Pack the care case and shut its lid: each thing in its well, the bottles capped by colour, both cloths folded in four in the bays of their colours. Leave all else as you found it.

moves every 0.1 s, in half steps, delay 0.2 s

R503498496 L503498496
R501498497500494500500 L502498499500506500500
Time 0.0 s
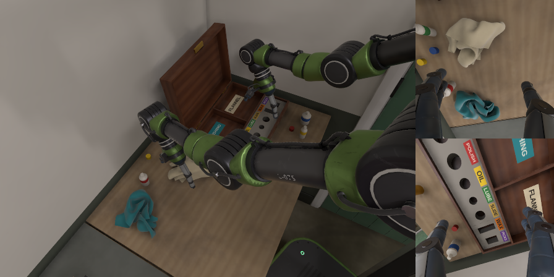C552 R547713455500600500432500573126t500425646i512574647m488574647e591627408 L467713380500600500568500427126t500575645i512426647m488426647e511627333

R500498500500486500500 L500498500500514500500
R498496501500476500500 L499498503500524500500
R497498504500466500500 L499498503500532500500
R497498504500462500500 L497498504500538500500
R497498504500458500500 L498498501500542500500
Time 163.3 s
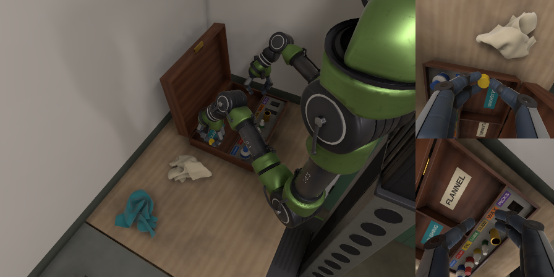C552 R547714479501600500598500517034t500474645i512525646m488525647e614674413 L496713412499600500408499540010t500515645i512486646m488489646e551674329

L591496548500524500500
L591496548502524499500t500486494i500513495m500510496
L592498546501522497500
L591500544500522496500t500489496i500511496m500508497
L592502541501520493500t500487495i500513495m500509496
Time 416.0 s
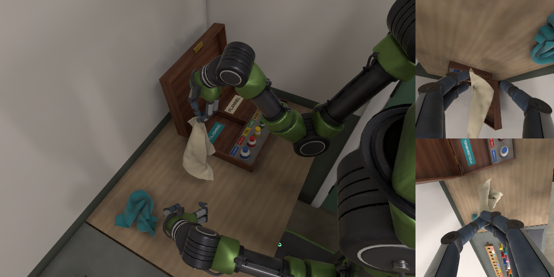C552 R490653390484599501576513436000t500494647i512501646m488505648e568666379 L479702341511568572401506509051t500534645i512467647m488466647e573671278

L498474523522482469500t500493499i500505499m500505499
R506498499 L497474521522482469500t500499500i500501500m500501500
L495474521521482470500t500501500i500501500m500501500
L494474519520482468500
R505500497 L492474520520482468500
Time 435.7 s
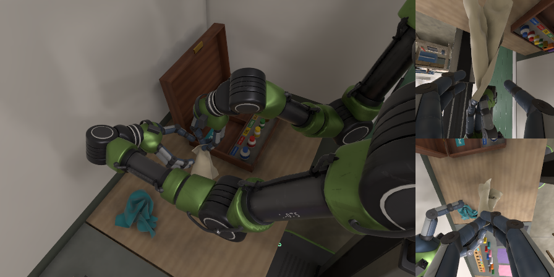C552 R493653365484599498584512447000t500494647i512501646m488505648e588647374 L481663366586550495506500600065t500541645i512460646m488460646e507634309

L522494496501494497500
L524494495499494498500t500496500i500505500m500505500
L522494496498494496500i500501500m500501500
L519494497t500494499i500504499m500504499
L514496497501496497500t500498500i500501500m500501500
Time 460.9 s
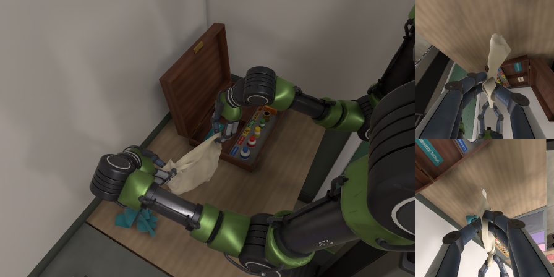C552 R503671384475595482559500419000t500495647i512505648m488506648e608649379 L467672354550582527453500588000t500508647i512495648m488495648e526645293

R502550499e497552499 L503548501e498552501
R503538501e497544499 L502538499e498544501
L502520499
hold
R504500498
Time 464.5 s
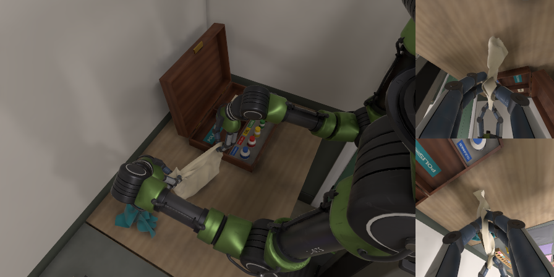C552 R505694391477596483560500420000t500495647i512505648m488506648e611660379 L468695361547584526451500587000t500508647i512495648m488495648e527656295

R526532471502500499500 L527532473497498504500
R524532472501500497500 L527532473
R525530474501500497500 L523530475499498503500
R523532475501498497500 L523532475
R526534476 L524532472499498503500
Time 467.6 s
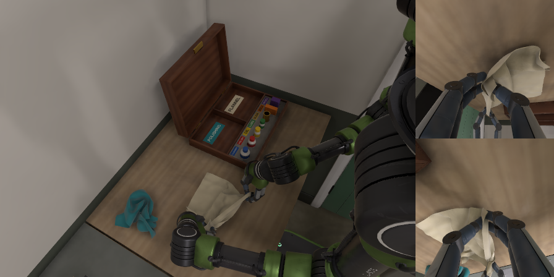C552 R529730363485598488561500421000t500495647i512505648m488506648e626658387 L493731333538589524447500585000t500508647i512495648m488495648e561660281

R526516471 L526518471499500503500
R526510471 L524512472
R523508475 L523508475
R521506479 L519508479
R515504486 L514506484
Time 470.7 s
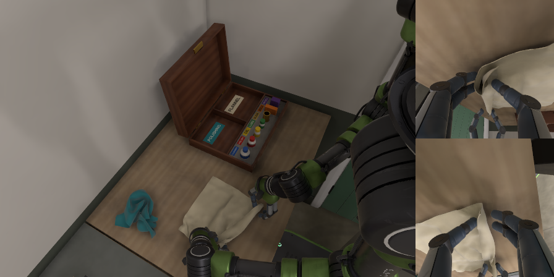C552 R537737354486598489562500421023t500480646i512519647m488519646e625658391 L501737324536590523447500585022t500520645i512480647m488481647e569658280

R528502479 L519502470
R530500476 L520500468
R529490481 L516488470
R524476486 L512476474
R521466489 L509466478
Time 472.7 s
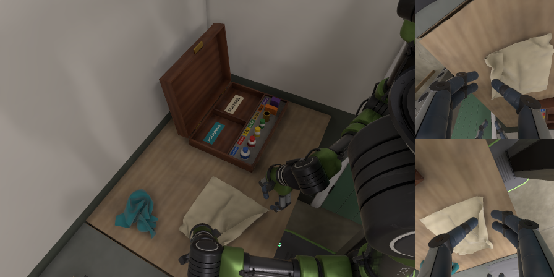C552 R544714351491599493559499419023t500480646i512519647m488519646e626657394 L500714315528595515452500588022t500520645i512480647m488481647e578656280

hold
hold
R487502511500498500500t500496500i500504500m500504500 L493504508498498501500t500504500i500496500m500495500
R470506521501494497500t500489500i500511500m500511500 L485508519496494504500t500511500i500490500m500489500
R451512536500490496500t500490500m500510500 L473512531493492508500
R439516544502486495500 L466516539489490510500
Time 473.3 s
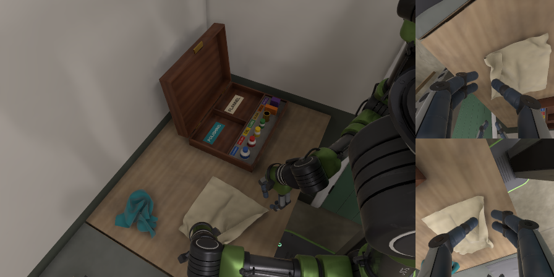C552 R543713352492599494559500420024t500479646i512520647m488520646e626657394 L500713315527595514452500588024t500521645i512480647m488480647e578656280

R430516548502486495500 L462518544489490510500i500497500
R428516549502484495500 L462518544487488511500
R428516549503484496500 L461516542488488513500
R431516550503484496500 L462516544488488513500
R431516550503486496500 L460516545490488512500
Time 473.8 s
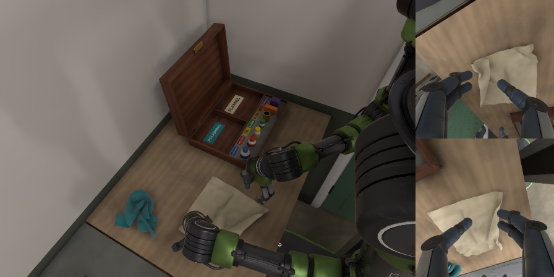C552 R530716361497600493567497426044t500469646i512530647m488530647e622659386 L492717323520598509446504584043t500531645i512470647m488470647e572658277

R429518551502486495500 L460516545490488512500
R429518551502484495500 L462516544490488512500
R431518550502484495500 L462514544490490512500
R436516547501486497500 L467514541489490510500
R445514541501488497500 L470512538491492509500
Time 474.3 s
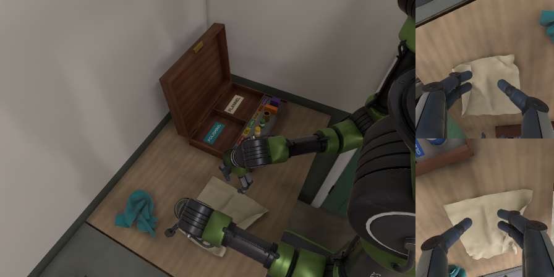C552 R514720372502600494575494434044t500469646i512530647m488530647e611660380 L483721333511599502438506579044t500531645i512470647m488470647e563659277

R457510530502490499500 L477510530493492508500
R469506522502492499500 L483506520495494507500
R484502513 L492502511
R494500505
hold
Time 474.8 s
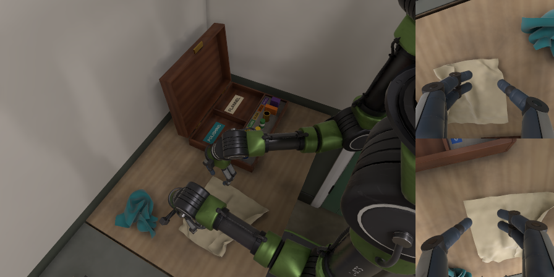C552 R503723380505600495580493441044t500469646i512530647m488530647e600660378 L476724340506600496434507574044t500531645i512470647m488470647e556660281

hold
R503510501 L506510495
R504522500 L509522491
R504532500 L511532490
R502536499 L508536494
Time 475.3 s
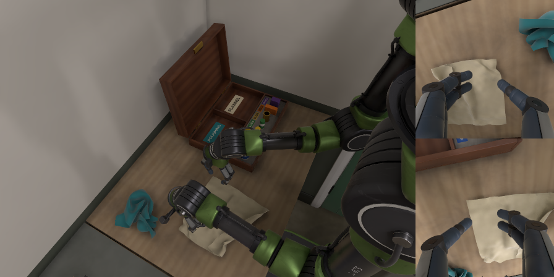C552 R502724381505600495581493442044t500469646i512530647m488530647e599660378 L476724341504600495433507574044t500531645i512470647m488470647e555660281

R502538499 L509538496
R502538499 L509538496
R502534499 L507534496
R502530499 L504530498
R502526499 L502526499
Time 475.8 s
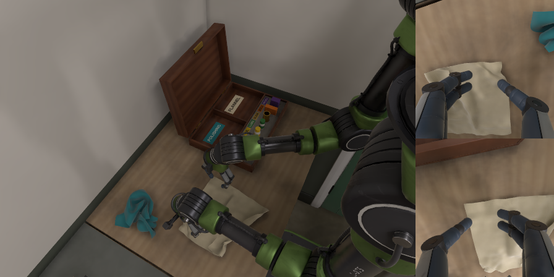C552 R502732381506600495581493441044t500469646i512530647m488530647e598660378 L477732339504600495433507574044t500531645i512470647m488470647e556660280

R502522499 L502522499
R502516499 L502516499
R502510499 L502510499
hold
hold
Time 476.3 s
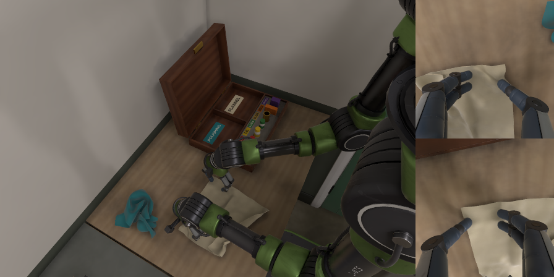C552 R502738381506600495581493441044t500469646i512530647m488530647e596660378 L478738339504600495433507574044t500531645i512470647m488470647e555660281

R503500501 L500500500
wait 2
L502498499
hold
R502500499 L502500499
R502504499 L502504499
R502506499 L502506499
R502506499 L502506499
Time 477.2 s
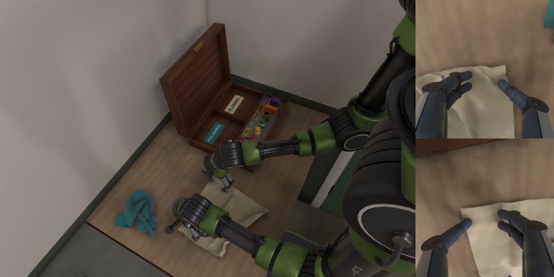C552 R502739381505600495581493441044t500469646i512530647m488530647e596660378 L477739339504600495433507574044t500531645i512470647m488470647e555660281

R500506500 L502508499
R502508499
hold
L504506498
hold
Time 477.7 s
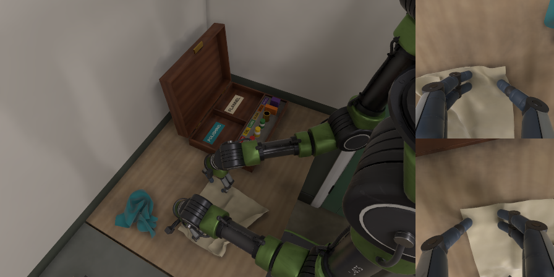C552 R502740381505600496581493441043t500470645i512530647m488530647e596659378 L477740339504600495433506574043t500530645i512470647m488470647e555660281

Lt500502501
Rt500498501
hold
Lt500503501
hold
Rt500498501
Rt500497501 Lt500503502
Rt500504501i500494500m500495500 Lt500496501i500505500m500505500
R502504499500500500500t500504500 L504506498500500500500
R504506498503500501500t500505500m500495500 L504508498501500502500t500494500i500505500m500505500
Rt500505500i500494500m500495500 Lt500494500i500505500m500505500
Rt500504500i500495500m500495500 L506506495t500494500i500505500m500505500
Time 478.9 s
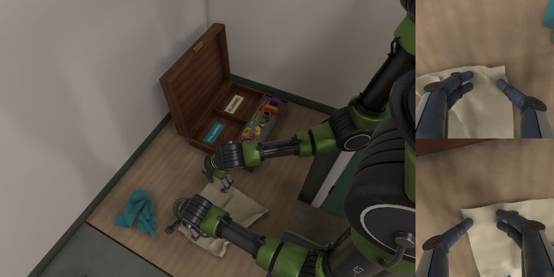C552 R502740381504600496581494441040t500471646i512527647m488528647e596660378 L477740339503600496433505574039t500529646i512472647m488472647e555660281

Rt500504500i500494500m500495500 Lt500495500i500505500m500505500
Rt500504500i500494500m500495500 Lt500495500i500505500m500505500
R504506500t500504501i500494500m500495500 L504506498t500495500i500505500m500505500
Rt500504501i500494500m500495500 L504506498t500496500i500505500m500505500
Rt500504501i500494500m500495500 Lt500496500i500505500m500505500
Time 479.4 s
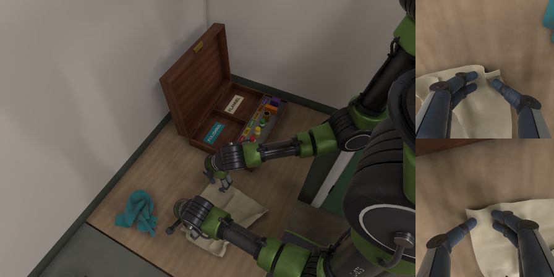C552 R502740381503600497581496441024t500478645i512518647m488520646e596660378 L477740339502600497433504574022t500520645i512480647m488480647e556660280

R504506500t500504500i500494500m500495500 L505506497t500496501i500505500m500505500
Rt500505500i500494500m500495500 Li500505500m500505500
Rt500504500i500494499m500495500 L505508497t500497501i500505500m500505500
Rt500504501i500494500m500495500 Lt500496500i500505500m500505500
R504506500t500504501i500494500m500495500 L505506497t500496501i500505500m500505500
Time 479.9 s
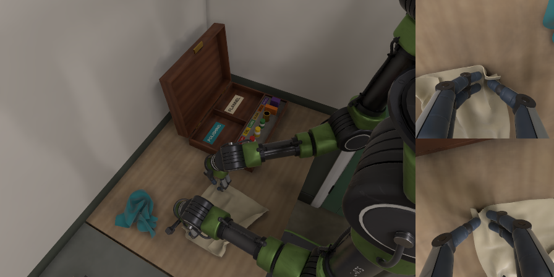C552 R501740381503600497581496441009t500485645i512510647m488513647e596660378 L477740339502600497433504574008t500513645i512487647m488488647e556660280

Rt500504501i500495500m500494500 Lt500496501i500506500m500506500
Rt500505500i500495499m500494499 Lt500496501i500506500m500506500
Rt500500499m500493499 L505508497t500501500i500507499m500507499
Rt500499499i500496499m500493499 Lt500497499i500504498m500504498
Rt500502499i500497499m500498499 Lt500493497i500507497m500506497
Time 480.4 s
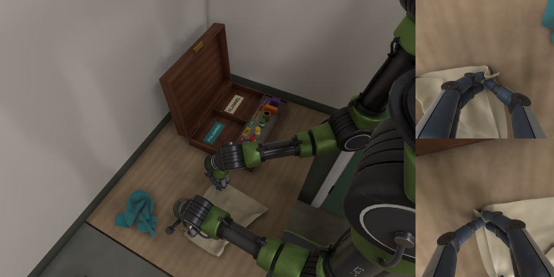C552 R501740381503600497581496441000t500490646i512504648m488507647e596660378 L477740339502600497433504574000t500508646i512492648m488493648e556660281

Rt500507499i500496498m500496498 Lt500489496i500508496m500508496
Rt500510497i500494497m500494497 Li500509496
Ri500493497
Rm500494497
hold
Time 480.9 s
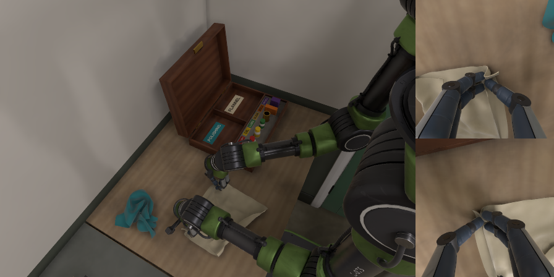C552 R501740381503600497581496441000t500490646i512504647m488505647e596660378 L477740339502600497433504574000t500508646i512493648m488494647e556660281

hold
R504502500 L505504497
R504496498 L506498499
R504490498 L506492499
R503484496t500508497 L504486500
R503478496 L504478500
R503476496 L503474501
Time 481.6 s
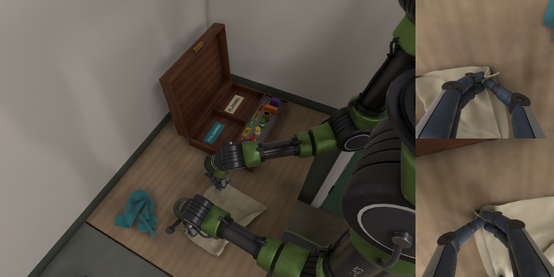C552 R501739381504600497581495441000t500491645i512503647m488504646e596660378 L478739339503600496433505574000t500508646i512493648m488494647e556660280

R501472497 L503472501
R500470500 L502470499
R501466502 L502466499
R501462502 L502462499
R503462501 L500460500
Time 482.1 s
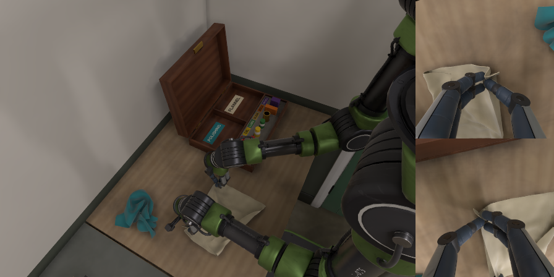C552 R501733380504600497581495441000t500491645i512503647m488504646e598660378 L478734339502600496433505574000t500507646i512493648m488494647e557660279

R502462499 L502462499
R502472499 L502472499
hold
hold
hold
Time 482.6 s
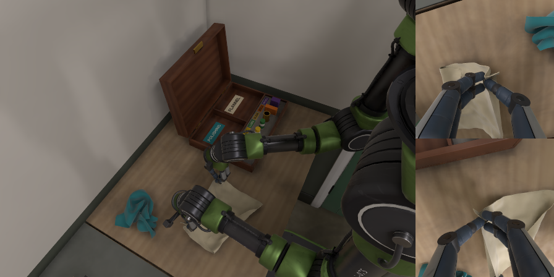C552 R501726380504600497581495441000t500491645i512503647m488504646e599660378 L478726339502600496433504574000t500507646i512493648m488494647e558660279

hold
hold
R503490501 L499490503500502500500
R502480504500502500500 L496480506
R501470506500504500500 L492470511502504499500
R499464507500506500500 L491464513502506499500
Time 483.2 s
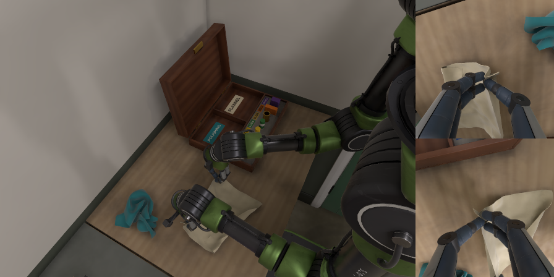C552 R501725381504600497581495441000t500491645i512503647m488504646e599660378 L478725339503600496433505574000t500507646i512493648m488494647e558660279

R499456507500508500500 L488456517500506500500
R499450507501508502500 L487450518500506500500
R500446509501510502500 L485444519500506500500
R500444509500510500500 L485444519500508500500
R499444512500510500500 L486442521500508500500
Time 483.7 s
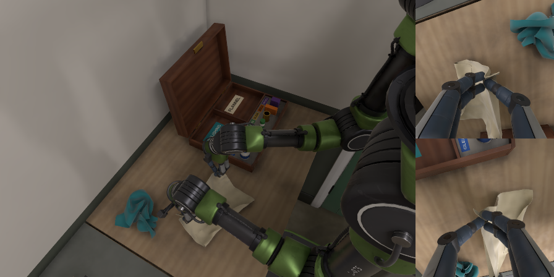C552 R501716382503600497578495437000t500491645i512503647m488504646e599660378 L475717343503600497436504577000t500507646i512493648m488494647e555660281

R499446512500508500500 L486444521500508500500
R499446512500508500500 L486444521502508499500
R500446509500508500500 L485444519502508499500
R499448507500510500500 L487448518500508500500
R499450507502508499500 L488450517500506500500
